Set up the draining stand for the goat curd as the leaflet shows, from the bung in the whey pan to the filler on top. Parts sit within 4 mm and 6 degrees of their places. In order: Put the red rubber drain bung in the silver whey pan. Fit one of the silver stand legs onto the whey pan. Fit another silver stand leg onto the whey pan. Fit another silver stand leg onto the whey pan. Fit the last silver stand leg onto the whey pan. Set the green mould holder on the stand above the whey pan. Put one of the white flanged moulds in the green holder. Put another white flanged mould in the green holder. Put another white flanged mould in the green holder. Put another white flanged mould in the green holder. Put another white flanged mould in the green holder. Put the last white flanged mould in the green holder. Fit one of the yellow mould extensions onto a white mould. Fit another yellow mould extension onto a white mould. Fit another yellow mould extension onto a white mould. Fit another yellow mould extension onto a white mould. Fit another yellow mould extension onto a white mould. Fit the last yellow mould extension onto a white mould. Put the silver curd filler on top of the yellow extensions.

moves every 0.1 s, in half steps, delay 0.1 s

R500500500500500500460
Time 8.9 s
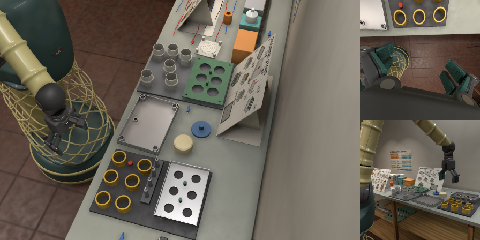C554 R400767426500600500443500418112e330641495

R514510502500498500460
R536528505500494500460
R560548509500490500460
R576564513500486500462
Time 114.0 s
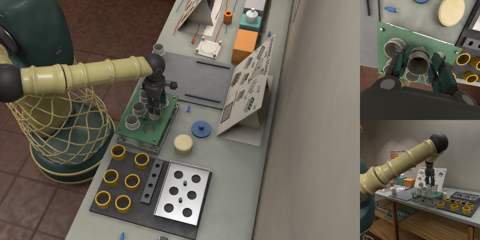C554 R472794483500600500466500406051e367704435

R500516502
R498522502e504516494
R500528500
R500534500
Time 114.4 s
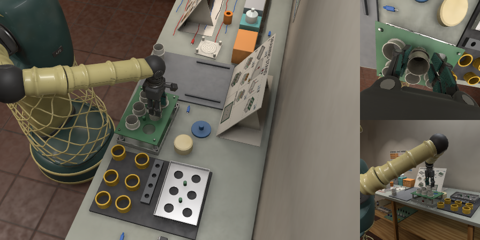C554 R472798483500600500466500406051e367706435

R500534500
R500528502
R500518502
R500510500
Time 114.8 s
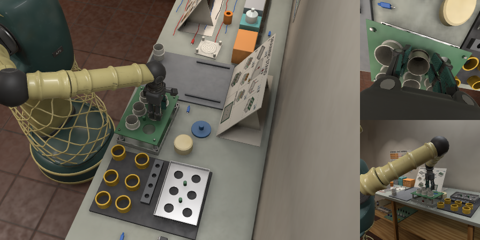C554 R472805483500600500466500406051e369709434

hold
hold
R500502500500500500515
R500502500500500500508
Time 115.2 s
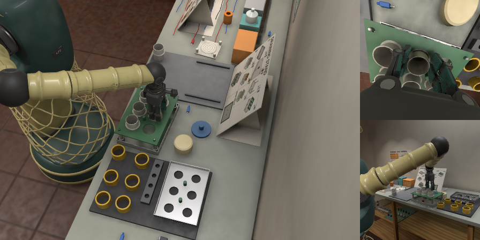C554 R472806483500600500466500406051e369709435

hold
hold
hold
hold
hold
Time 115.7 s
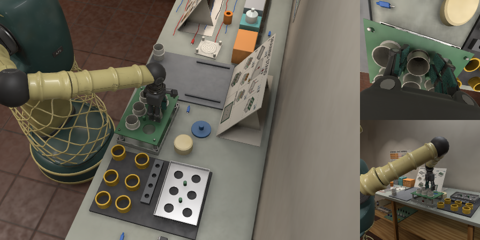C554 R472806483500600500466500406059e369709435

hold
R500474502e492494498
R500450508e488482502
R499448534500506500500e498472516
R499462564500514500506e514468530
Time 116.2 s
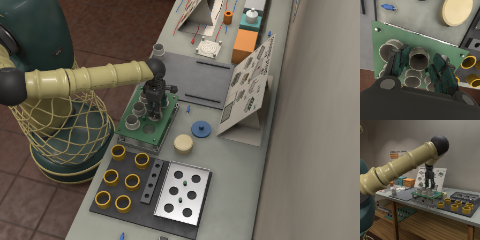C554 R472799484500600500465500406059e368707435

R502474592500520500500e529466542
R502480606500524500500e537466551
R500490614500524500500e543470557
R500498614500524500500e545472561
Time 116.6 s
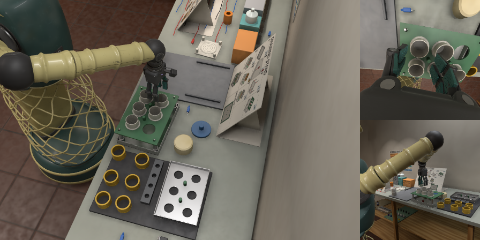C554 R472794504500600500451500413065e373700443

R500500614502526500500e545474563
R500502614502526500500e545478565
R500502612500524500500e543478569
R502506610500524500500e543480573
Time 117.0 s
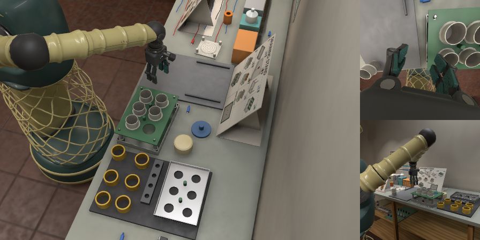C554 R472794532500600499434500425065e385693461

R502510612502524500500e543484575
R502512612502524500500e541486577
R500512610502524500500e539488579
R500512608500524500500e537490581
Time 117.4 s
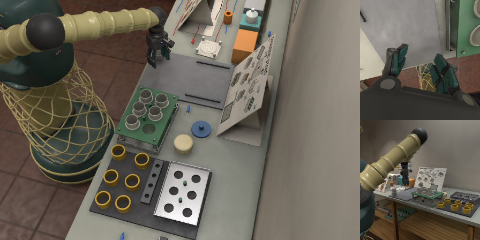C554 R472797553500600500423500437065e392690474

R500516610500526500500e537492585
R500522608502524500500e535496585
R502526596502522498500e531502579
R501528578500518498500e527506568
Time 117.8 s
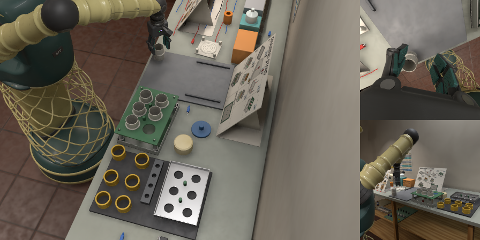C554 R472801576500600500412500452065e400688494

R499532548500510500500
R500534522502504500500
R500524506
hold
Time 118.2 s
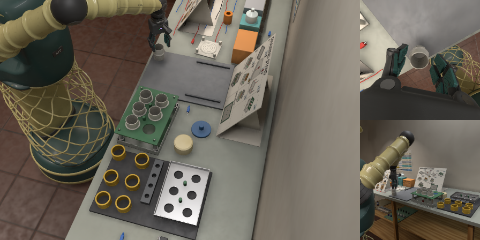C554 R472808586500600500409500458065e405691505

hold
hold
R498510500
R498522500
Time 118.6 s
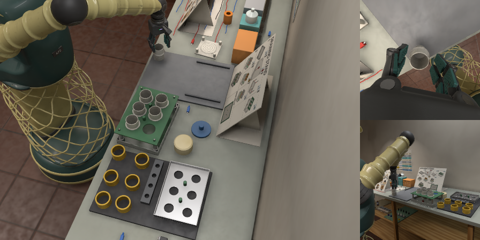C554 R471808586500600500409500458065e405691505

R498526500
R498522500e508512500
R498516500
R498510500
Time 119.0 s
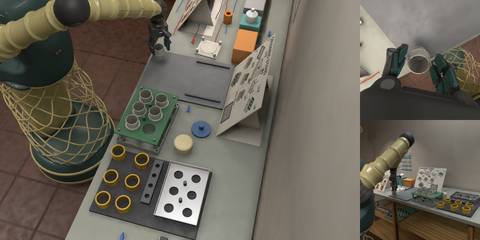C554 R471813586500600500409500458065e407693505

hold
hold
R500500500500500500460
R500500500500500500460
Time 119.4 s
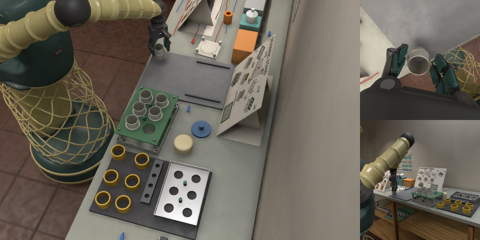C554 R471814586500600500409500458065e407693505

R500500502500500500460
R500500502500500500490
R500500500500500500490
R500500500500500500490
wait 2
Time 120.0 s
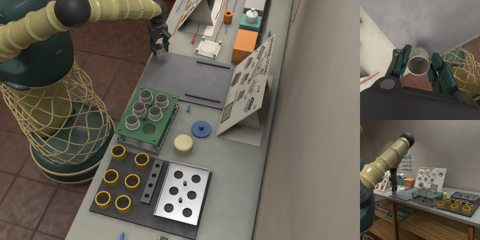C554 R471814586500600500409500458050e407693505

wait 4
R498500498
hold
hold
hold
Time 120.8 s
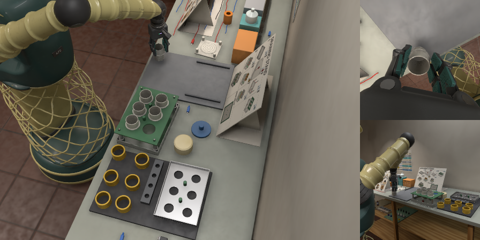C554 R471814586500600500409500458050e407693505

R498478486
R497458466e475478468
R495446436e465474443
R493446412e457474427
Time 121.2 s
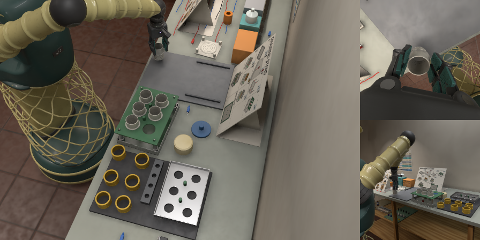C554 R470808581500600500409500458050e404690502

R492446402e451474421
R490450404e451480425
R492452404e449482429
R492456400e449486431
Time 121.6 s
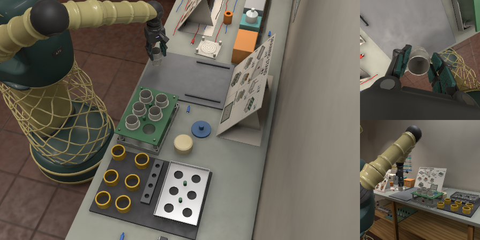C554 R469797560500600501409501458050e394685486

R494458398e447490431
R494458396e447492433
R494462396e447494437
R494466396e447498439
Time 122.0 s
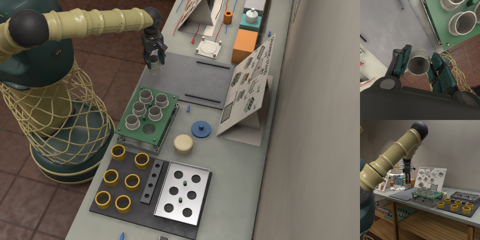C554 R468788538500600501409500458050e383683470

R494470394e447502441
R494472390e447504443
R492474392e449506445
R492474396e451506449
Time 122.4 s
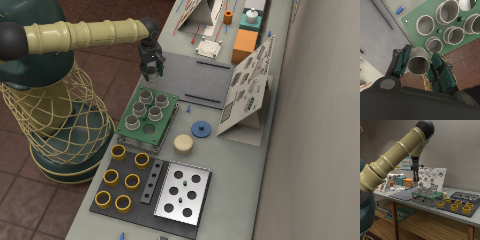C554 R467781514500600501409500458050e371683456

R492480394e453510453
R494486392e455514455
R494492390e459518457
R496498390e463520459
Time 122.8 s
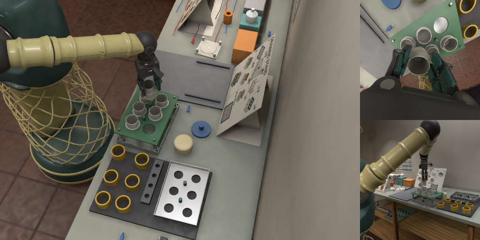C554 R465777491500600501409500458050e361686445

R494516394e467526459
R492532402e473530462
R495552426e487532468
R497564454e500530478
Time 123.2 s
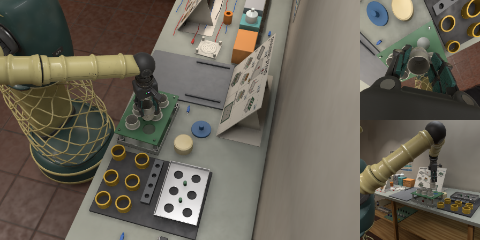C554 R464782469500600501409500458050e354691436

R500562480e510526488
R500548494e510520492
R500524500
R500508502
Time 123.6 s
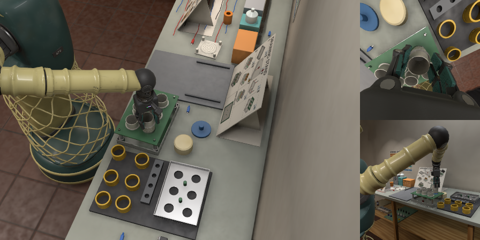C554 R464794464500600500409500458050e355697432

hold
hold
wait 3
R502500502
R502508500
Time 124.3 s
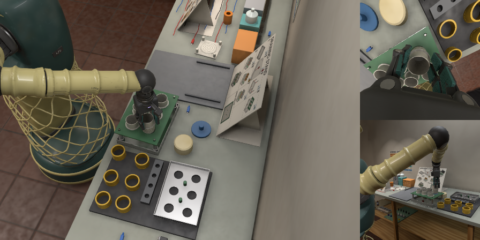C554 R464795464500600500409500458050e355697432

R500516500
R500524500
R498530500
R498534502e508516494
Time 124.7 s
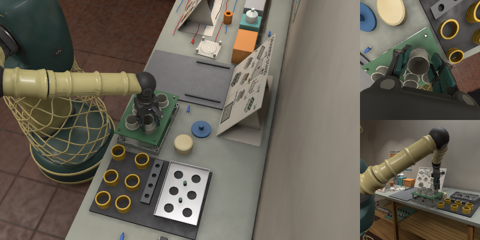C554 R464799464500600500409500458050e356698432

R500534502e508518494
R502528502e508514498
R502518502e506508500
R500508502e504504500
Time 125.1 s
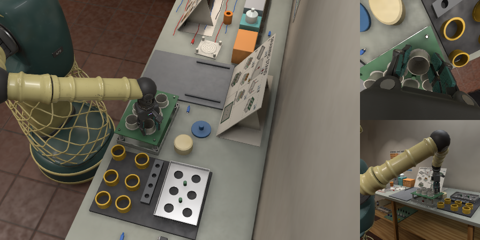C554 R464806464500600500409500458050e358702431

hold
hold
R500504500500500500514
R500504500500500500509
hold
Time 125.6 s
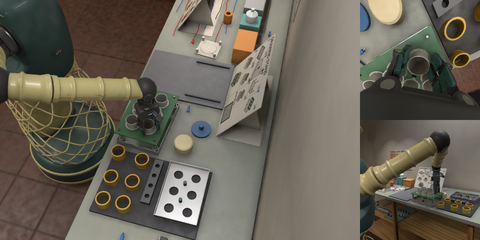C554 R464806464500600500409500458052e358702431

hold
R500498502
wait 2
R500474502
R496452500
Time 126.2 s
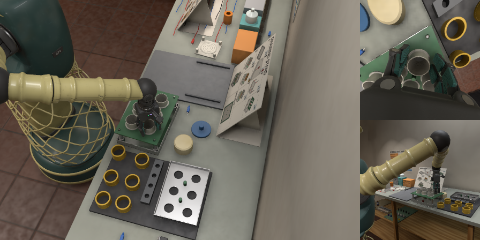C554 R464806464500600500409500458059e358702431

R484446492500502500500e468476497
R466458481500504500511e456484485
R443476463500506500500e436490475
R425494449500506500500e421496469
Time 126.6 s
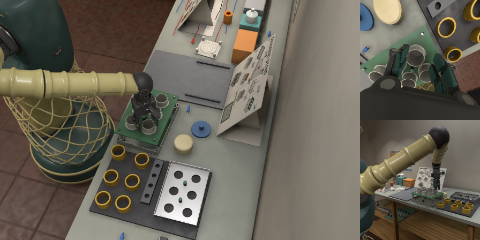C554 R461796463500600500409500460059e352698431

R417514447500506500500e419504465
R419530449500508500500e425512465
R425546453500508502500e435520467
R433556457500506502500e446524471
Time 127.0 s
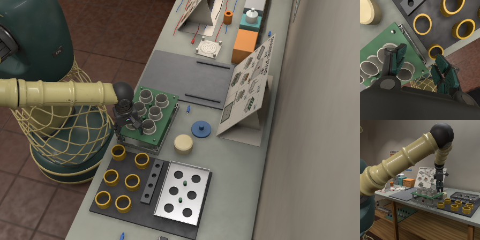C554 R444799452501600500407501464070e335698423

R449564469e466524479
R466566483500502500500e486526484
R484558492e500524488
R494544500e512516494
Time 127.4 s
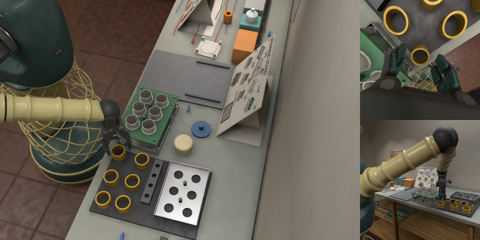C554 R433812444501600500406501467070e327704418

R498524502e510508498
Re504502500
hold
hold
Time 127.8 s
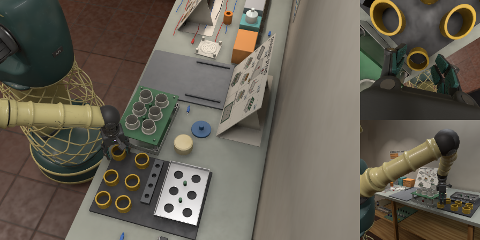C554 R432818444500600500405500467070e328706417

hold
hold
hold
R502498502
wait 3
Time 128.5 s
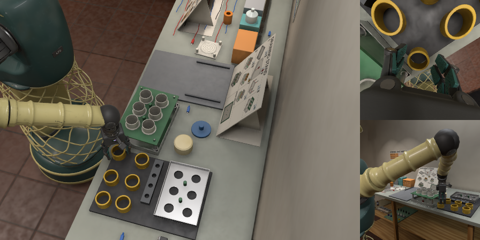C554 R432818444500600500405501467070e328706417

R502510502
R502522502
R502526502
R500522500e506512496
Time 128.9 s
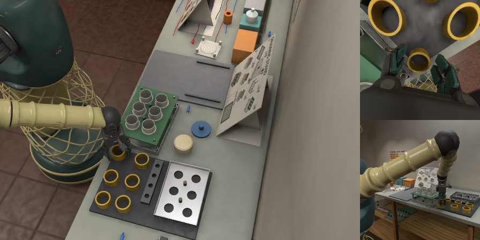C554 R433821444500600500405500467070e329706417

R500514500e504510496
R500508502e504506498
Re502502500
hold
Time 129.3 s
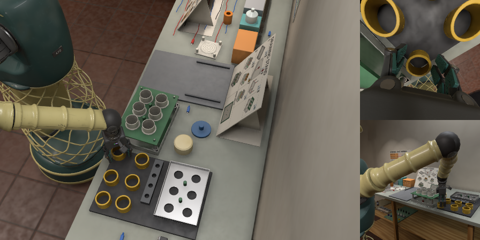C554 R433824444500600500405500467070e331708416

R500500500500502500460
R500500500500502500460
R500500502500500500460
R500500502500500500490
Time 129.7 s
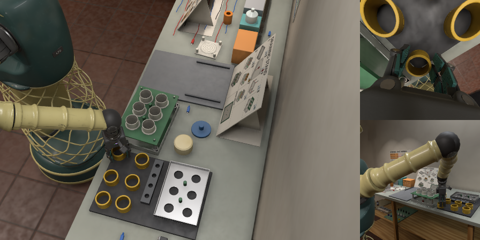C554 R433824444500600500405500468057e331708416

R500500500500500500490
R500500500500500500490
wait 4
R500468504
R502436508e482474508
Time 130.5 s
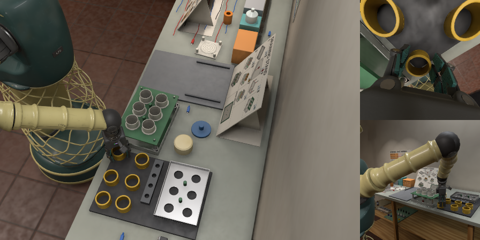C554 R433824444500600500405501468057e331708416

R506408518e482466514
R512400528500498502500e492460520
R523398540e504454526
R531404554500496502500e518456530
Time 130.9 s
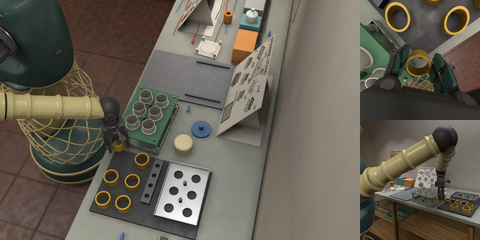C554 R434807448501600500405501468057e327701419

R535420571e533458535
R539434585500496500500e545460539
R544450593500496500500e555464541
R548460597500494500500e561470543
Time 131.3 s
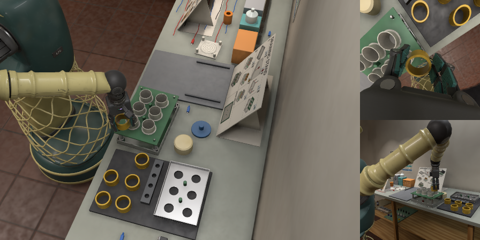C554 R441789462500600500406500465057e333692427

R550476601e567476545
R548490605500496500500e573482547
R546504605502494498500e575488547
R544514601502494498500e573494547
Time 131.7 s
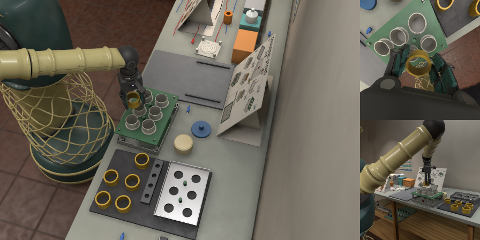C554 R451783484499600499407499462057e348686437

R539530589e571504541
R531544570500496500500e565512533
R519548540
R506544512
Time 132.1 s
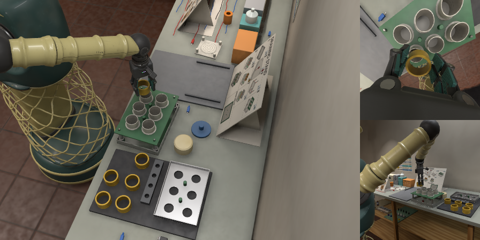C554 R459789503499600499409499459057e363686447

R500526500502500498500
hold
R500500500
R500500500
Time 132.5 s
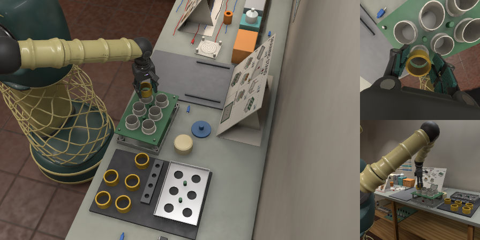C554 R460795505500600500409500458057e367688448

hold
hold
R500500498
hold
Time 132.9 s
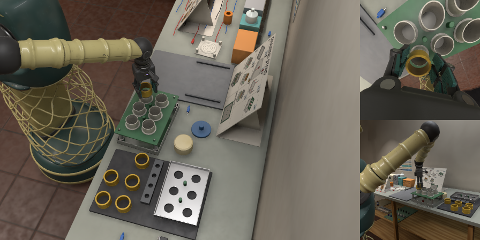C554 R460795505500600500409500458057e367688448

hold
R498500500
hold
hold
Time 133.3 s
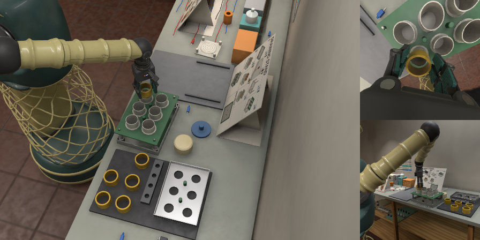C554 R460795505500600500409500458057e366688447

R500502500
R500508498
R498512498
R498514500
R498514500e504510494
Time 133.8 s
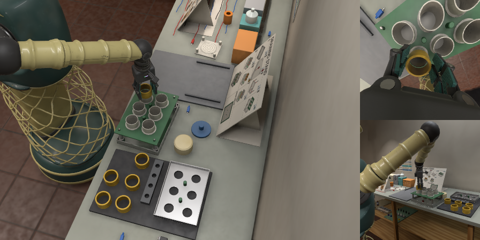C554 R460797504500600500409500458057e367688447

R500514500
R500510500
R500510500
hold
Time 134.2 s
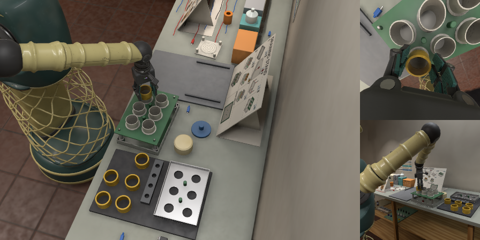C554 R459799504500600500409500458057e367689447

hold
R500506498
R500502498500500500514
R500502498500500500508
hold
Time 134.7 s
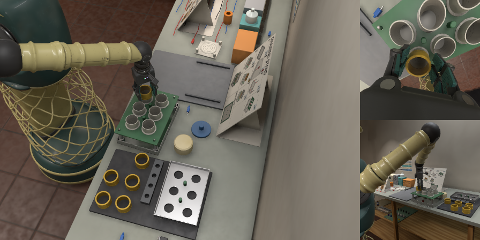C554 R459799504500600500409500458058e367689446

hold
hold
hold
hold
